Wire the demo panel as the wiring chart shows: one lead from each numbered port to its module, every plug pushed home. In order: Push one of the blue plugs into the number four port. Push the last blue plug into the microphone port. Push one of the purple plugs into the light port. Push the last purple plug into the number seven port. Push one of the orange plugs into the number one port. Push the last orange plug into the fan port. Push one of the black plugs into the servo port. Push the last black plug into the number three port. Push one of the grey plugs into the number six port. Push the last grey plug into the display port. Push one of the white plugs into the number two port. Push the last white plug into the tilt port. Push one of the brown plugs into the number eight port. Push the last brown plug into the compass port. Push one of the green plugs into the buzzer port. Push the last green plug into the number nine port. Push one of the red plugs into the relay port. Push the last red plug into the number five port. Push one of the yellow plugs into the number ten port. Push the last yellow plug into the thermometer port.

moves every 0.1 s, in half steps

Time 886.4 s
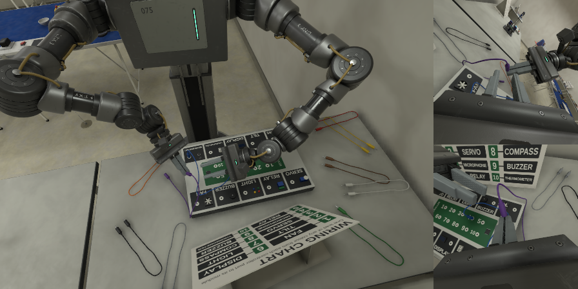C556 R465671335550572452431499427002e380583345 L479663333406531489473447581027e585606379

R517490485491456485500e405552519
R513492489493468488500e435542516
R510494493497480490500e457536514
hold
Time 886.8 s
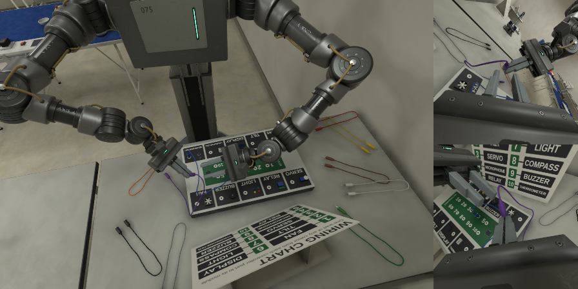C556 R468669332566565462451499413002e366592348 L479663333406531489473447581027e585606379

R502498500
R500498500
hold
hold
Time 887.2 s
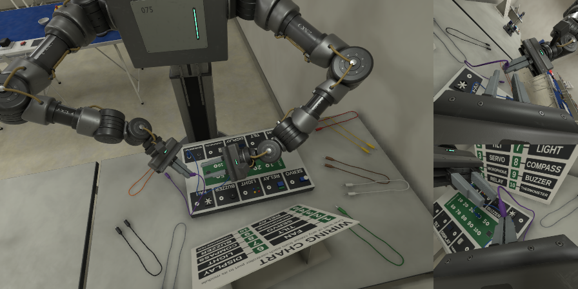C556 R468669332567564463451500413002e365593349 L479663333406531489473447581027e585606379

L492500498
L482502495
L468502492
L461502490
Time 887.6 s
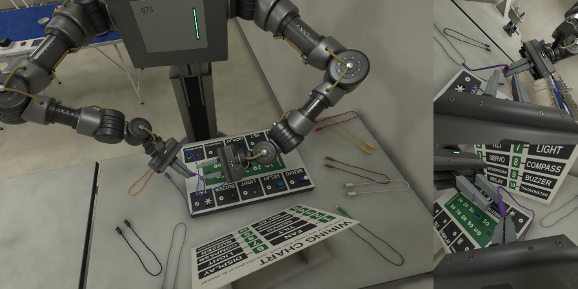C556 R468669332567564463451500413002e365592349 L475663331405531489473447581027e583607377

L462502492
L472502494
L486500497
hold
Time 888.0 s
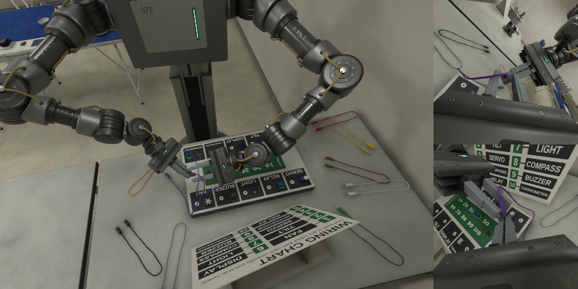C556 R468669332567564463451500413002e365592349 L470663330406531489473447581027e578609374

hold
L500500500500500500473
hold
L500500500
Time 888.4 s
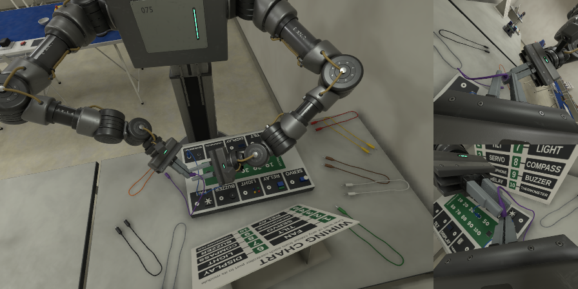C556 R468669332567564463452500413002e365592349 L470663330406531489473447581013e578609374

hold
hold
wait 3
R500500500500500500520
hold
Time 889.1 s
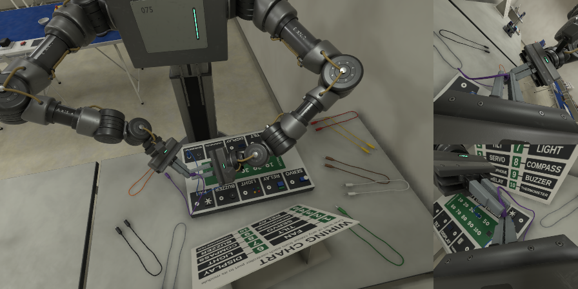C556 R468669332567564463452500412006e365592349 L470663330406531489473447581011e578609374

hold
R500500500
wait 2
R498498502
R494494504
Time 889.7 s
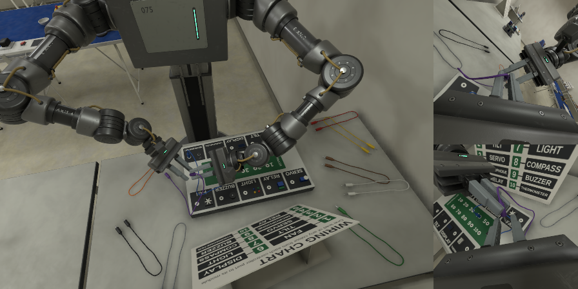C556 R467669332567564463452500412022e365592349 L470663330406531489473447581011e578609374

R486490507500500502500
R475488517504502506500
R462488526509506515500
R450496535515510525500
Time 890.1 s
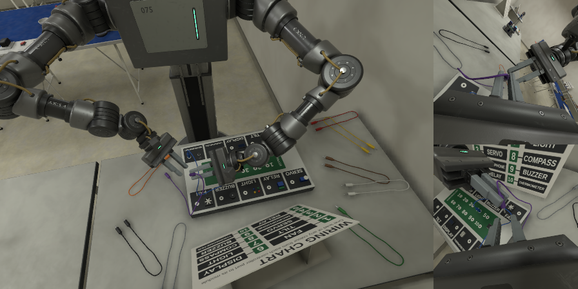C556 R461667336561570464449500414022e363587349 L470663330406531489473447581011e578609374

R441508543520514533500
R437526549528516542500e575416486
R433544548533520548500e585436487
R429558546537522548500e577482488
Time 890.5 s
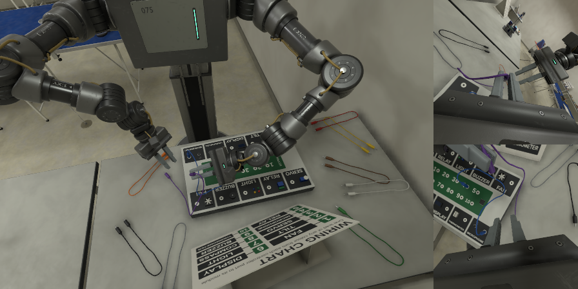C556 R448673346534591475439501421022e375573347 L470663330406531489473447581011e578609374

R429570548537522546500e565512490
R433578544536520542500e561534489
R444582541530516536500e535560492
R456572534523512525500e514570495
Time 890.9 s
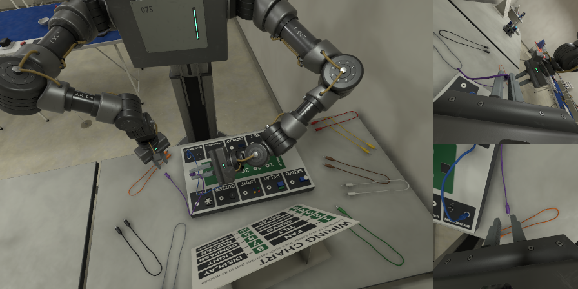C556 R435689355506600495429500430022e385580345 L470663330406531489473447581011e578608374

R468558526515508517500e504554496
R481536515508504508500e506532500
R490520507e500516500
Re500504500
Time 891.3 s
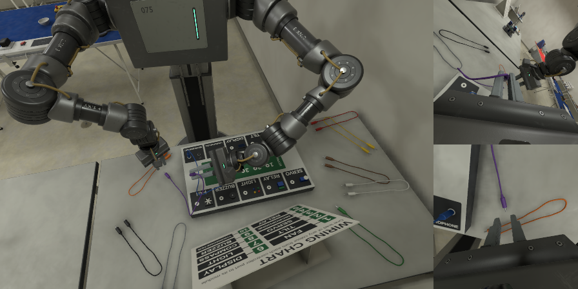C556 R431696358500600500427500432022e385588345 L470663330406531489473447581011e578609374

R500502500
R500500500
hold
R500502502
R500512500502502500500
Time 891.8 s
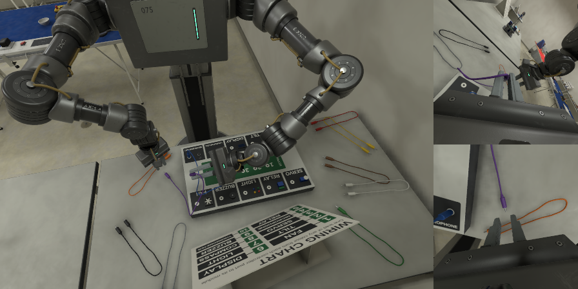C556 R432697358500600500427500432022e386588345 L470663330406531489473447581011e578609374

R500524500e492528502
R500538500e490550505
R498546498e492556508
R498542498e498542506
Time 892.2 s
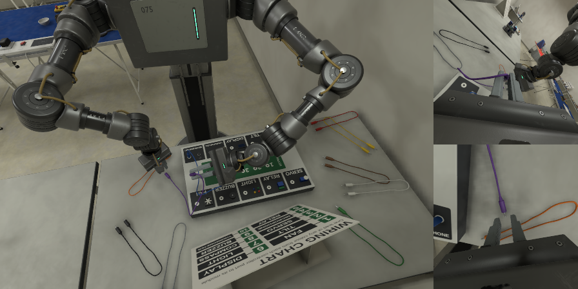C556 R431705357500600501426501432022e384597346 L470663330406531489473447581011e578608374

R500530500e502528504
R502518500e504514502
R502512502
hold
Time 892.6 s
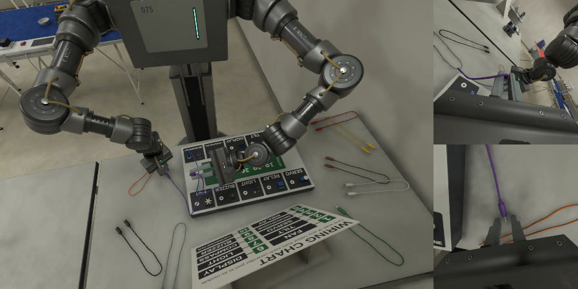C556 R432709358500600501426501432022e385601346 L470663330406531489473447581011e578608374

hold
R498500500500500500478
hold
hold
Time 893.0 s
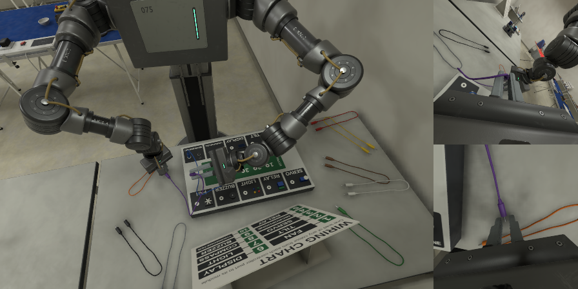C556 R431709358500600501426501432009e384601346 L470663330406531489473447581011e578609374

hold
hold
hold
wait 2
R500490500 L516500503496494494500
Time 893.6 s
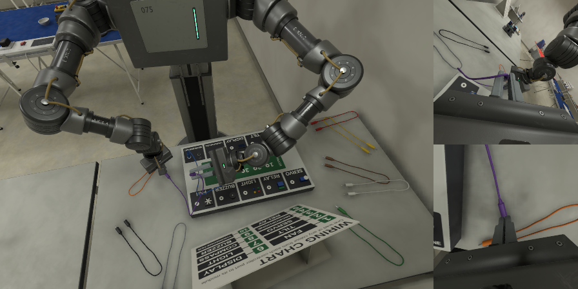C556 R431709358500600501426501432002e384601346 L470663330406531488473447581011e578609374

R502478498498500500500 L534502506491486487500
R508454494496498498500 L561504512485476477500e554464535
R517432491494496496500 L587506517482468469500e565456548
R527406480492492492500 L615510521480462457500
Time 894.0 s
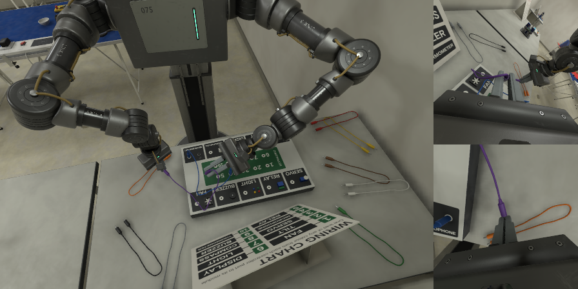C556 R434698356502600498428500431002e384594345 L485665333417545467449464578011e588602381

R536392472489488489500 L631516523483458449500
R550388459483486483500 L635524524489460445500
R563396450477484477500e486428503 L629534523497464450500e538468544
R567418444476482471500e480454505 L603540518502472460500
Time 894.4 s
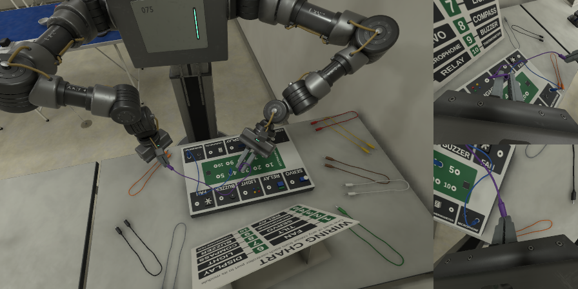C556 R445675347517597485436500423002e382578345 L512670338450567445421493561011e600595394

R567438444476482471500 L579542513504480470500
R553460455481486475500 L548536507505488482500
R538478468487490481500 L528530504
R519490483493494490500 L510516501
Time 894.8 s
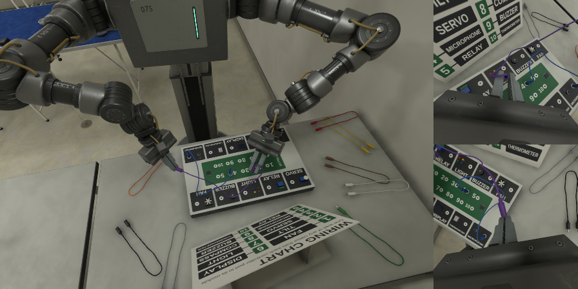C556 R455668338534591476443500418002e377576346 L522677339462573443417500555011e602594396

R508496494 L504506502500500498500
R500498500 L500500500
R498500502
hold
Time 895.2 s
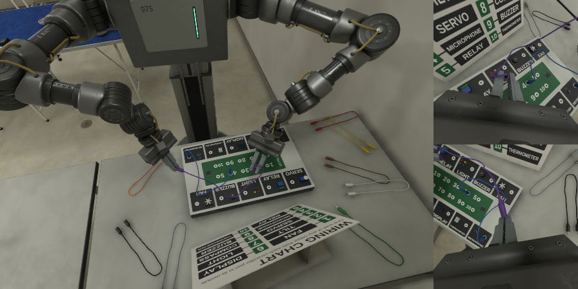C556 R455667338535591476444499417002e377576346 L522677339463573443417501555011e602595396

hold
L489502487
L478504471
L467510454
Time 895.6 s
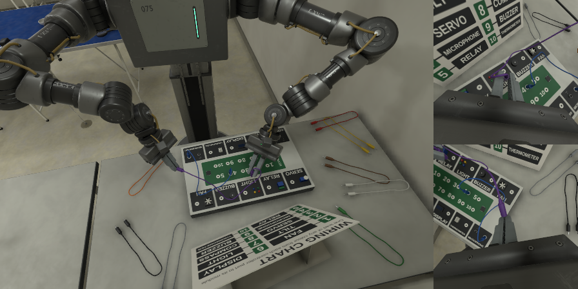C556 R455667338534591476444499417002e377576346 L519678335462573443417500556011e600595393

L461516448
L470530460500500502500
L483542477
L494550492
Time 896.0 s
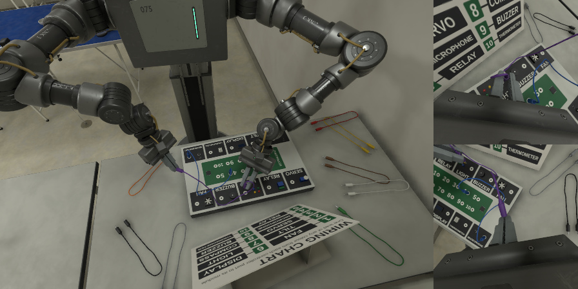C556 R455668338534591476444499417002e377576346 L513685328462573443417500556011e593599385

L500550498e486534493
L502542502e490526495
L500532502
L498526500
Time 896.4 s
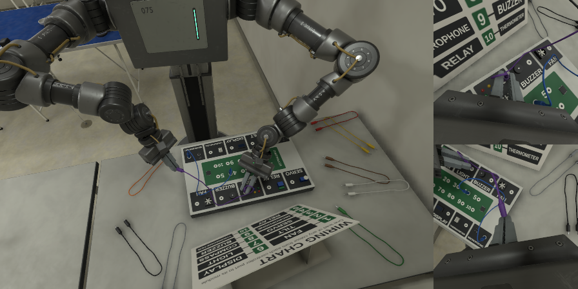C556 R455667338534591476444499417002e377576346 L514692328462572443417500555011e591605385

R500500500 L500530502
L500536500
L500542500
hold
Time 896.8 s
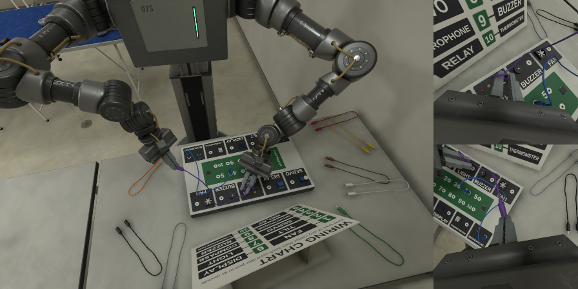C556 R455667339535591475444499417002e377577346 L513692328461570440416500555011e591607385

hold
L500534500
L500530502
L500528502
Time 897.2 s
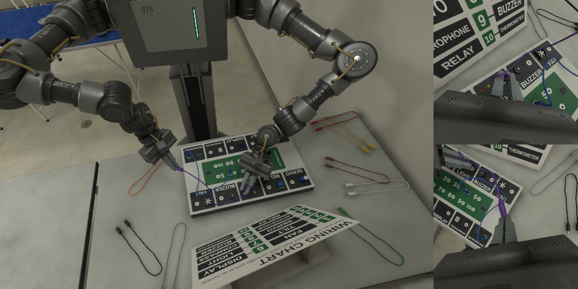C556 R455667339534591476443499417002e377577346 L513692328461571441416500555011e591607385

hold
hold
R502502496 L500524502
L500520502
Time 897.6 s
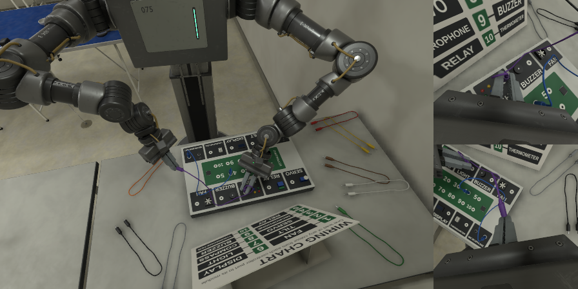C556 R455667339535591476443499417002e377577346 L513692328461571441417500555011e591606385

L500510502
L500498502
L500480502
L502462502
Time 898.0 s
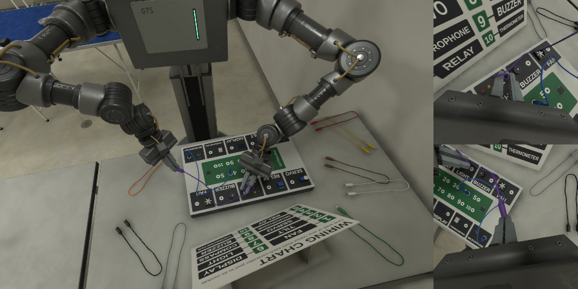C556 R456668338534591476443500418002e377577346 L513690328462573443417500556011e591605385

L506454506
L507452512e516464509
L513458523e521466517
L522466533
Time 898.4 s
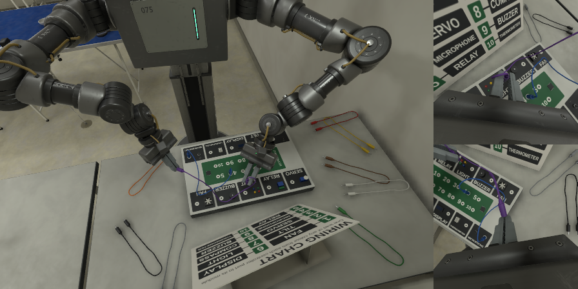C556 R455667338534591476443499417002e377576346 L516681331462573443417500555011e595598387

L526476540
L526482540
L518490529
R498500500 L511494519
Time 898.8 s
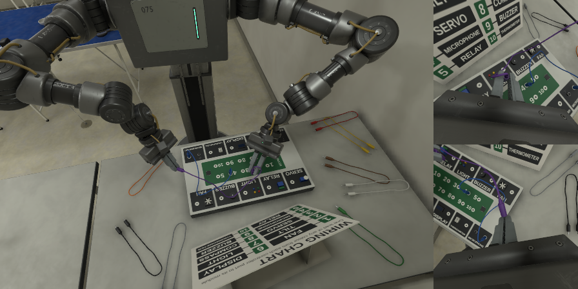C556 R456667338534591476444499417002e377576346 L520677338462573443417500555011e601595395

L506498508
hold
hold
hold
L492506492
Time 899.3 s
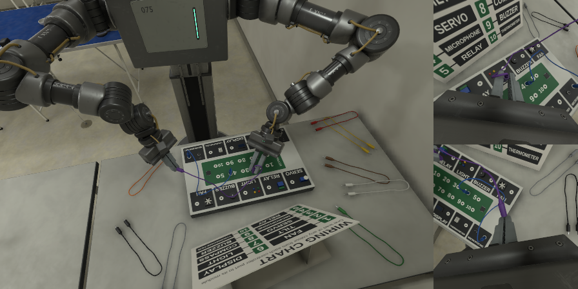C556 R455667338534591476444499417002e377576346 L521677339462573443417500555011e602595396

L485514479
L478522465
L472528456
L472534460
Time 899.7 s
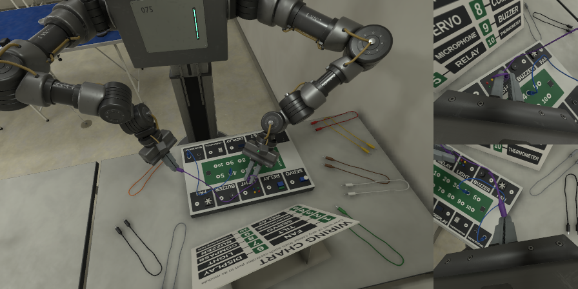C556 R455668338534591476443499418002e377576346 L516682331462573443417500556011e597598390

L478536467
L489536479e473518474
L496538494500500498500e483518485
L500528500
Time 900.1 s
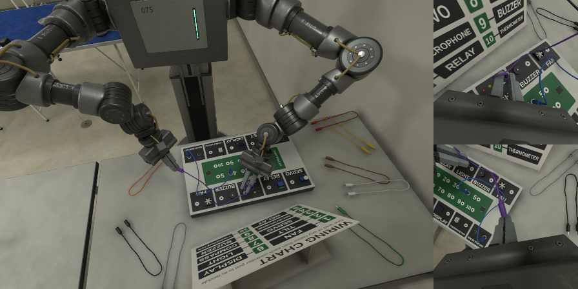C556 R455668338534591476444499417002e377577346 L514690328462573443417500556011e591602384

L500518500
hold
hold
hold
L500502502
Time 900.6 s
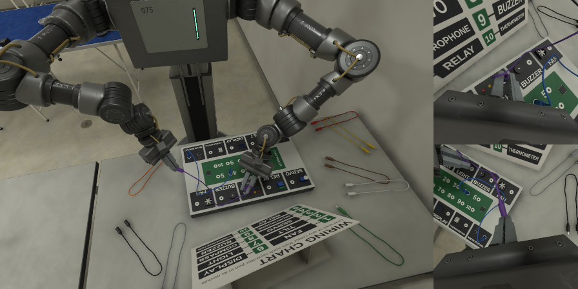C556 R455668338534591476444499417002e377577346 L514692328462573443417500556011e591604384

L500504500
L500506500
L498506500
L498508502
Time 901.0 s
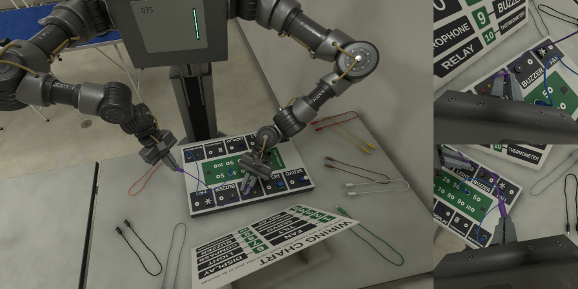C556 R455668338534591476444499417002e377577346 L514693328462573443417500556011e590605384

L500508502
hold
hold
L498506500502500500500
hold
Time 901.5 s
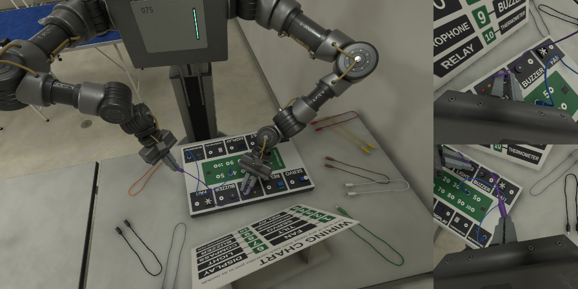C556 R455668338534591476444499417002e377577346 L514694328462573443417500555011e590606384

hold
L500506502
hold
L498506500
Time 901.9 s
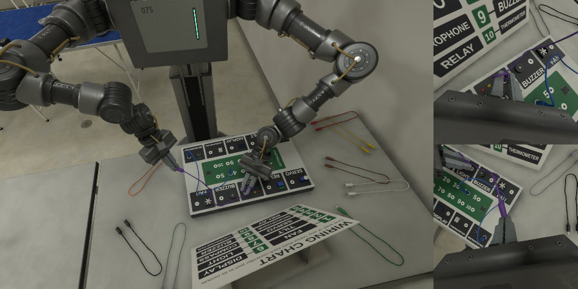C556 R455668338534591476444499417002e377577346 L514694328462573443417500555011e590606384

L500508500
hold
L500504500
L500506500
L500508500
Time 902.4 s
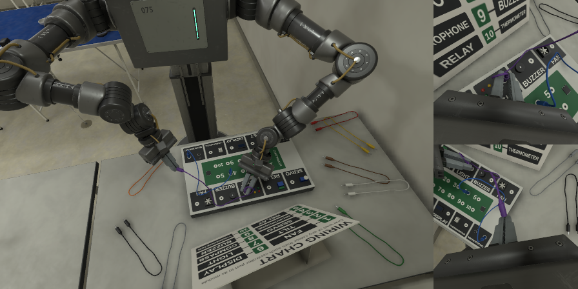C556 R455667338534591476444499417002e377577346 L514694328462573443417500555011e590606384

L500510500500500500500
L500512500
L502512500
L502512500
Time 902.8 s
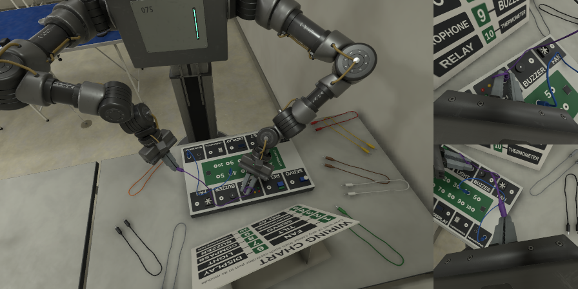C556 R455667338534591476444499417002e377577346 L514695328462573443417500555011e590607385

L502514500
L502514500500500498500
L502516500
L502516500500500500500
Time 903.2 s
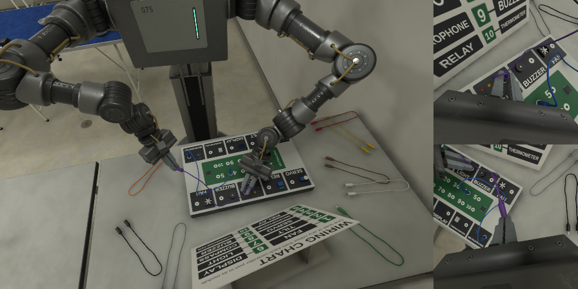C556 R455667339534591476443499417002e377577346 L514695328462572442417501555011e590607385

L502516500
L502512500
L502512500
L502514500500498500500
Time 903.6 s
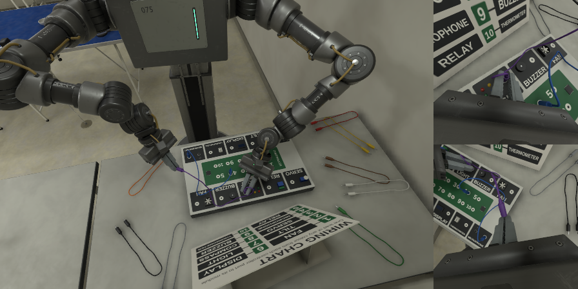C556 R455667339534591476444499417002e377577346 L514696328461571441417500555011e590608385

hold
L500516500
L500502498500500500500
hold
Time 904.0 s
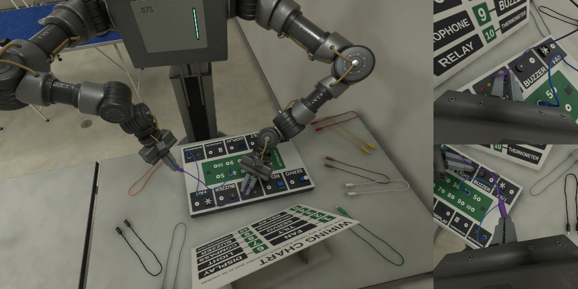C556 R455668338534591476443499418002e377577346 L514696328461570441416500555011e591609386

hold
hold
hold
L500502498500500500510
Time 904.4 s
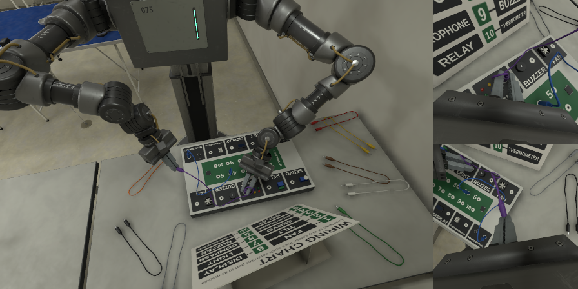C556 R455667338534591476444499417002e377577346 L514696328461571441416500555011e591609386

L500502498500500500505
hold
hold
hold
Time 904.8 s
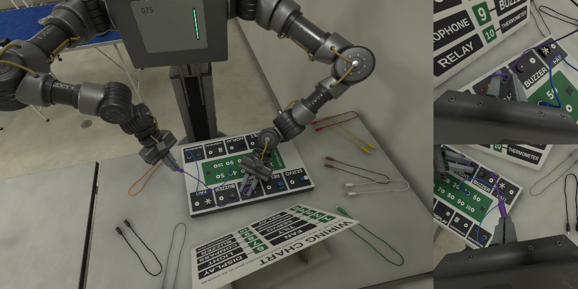C556 R455668338534591476443499417002e377577346 L514696327461571441416500555021e591609386

hold
hold
hold
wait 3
L500498500502500498503
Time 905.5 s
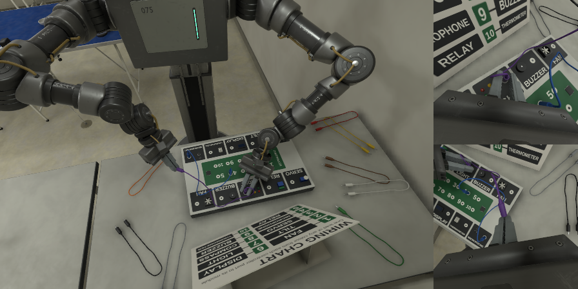C556 R455668338534591476444499417002e377577346 L514696328461571441416500555016e591609386

L500498500504500496500
L498498500504500496500
L498498500504500498500
hold
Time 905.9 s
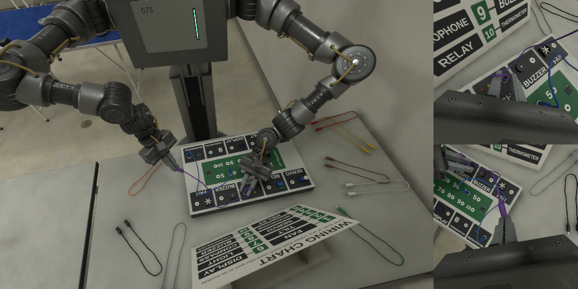C556 R455668338534591476444499417002e377577346 L514696327463573443416500555019e590607384

hold
hold
L500500500500500500481
hold
hold
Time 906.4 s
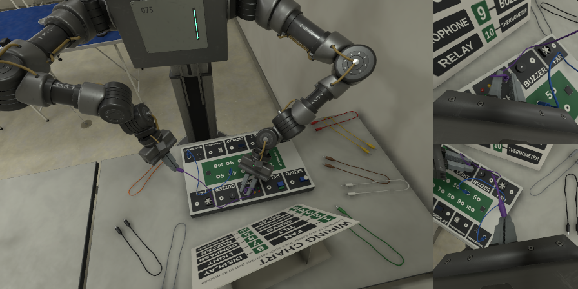C556 R455668338534591476444499417002e377577346 L514696327463573443416500555012e590607384

hold
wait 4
L500504500
L500508500
L500516500
